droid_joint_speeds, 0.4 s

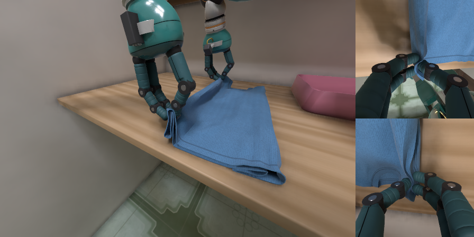R joints 105 42 -71 65 69 -95 -10, 661 -186 856, 16 -29 -94, 58 80 -15, 0, tips 0 -13 146, 12 5 146, -12 3 147. L joints 102 46 -69 115 -87 82 -35, 385 1 853, -12 -17 -98, -57 -79 21, 0, tips 0 12 145, 12 -2 147, -12 -2 145. Torso joints 398. Base. Head -3 30. Camera 188 -5 948, 86 -4 -50, -5 -100 0

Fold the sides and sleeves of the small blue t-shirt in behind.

[-0.01, 0.28, 0.04, 0.53, -0.10, -0.03, 0.24, 1.00, 0.000, 0.000, 0.000, 0.000, 0.000, 0.000, 0.000, 0.000, 0.000, 0.20, -0.14, 0.02, 0.03, 0.07, 0.15, 0.24, 1.00, 0.000, 0.000, 0.000, 0.000, 0.000, 0.000, 0.000, 0.000, 0.000, 0.000, 0.000, 0.000, 0.000, 0.00, 0.00]
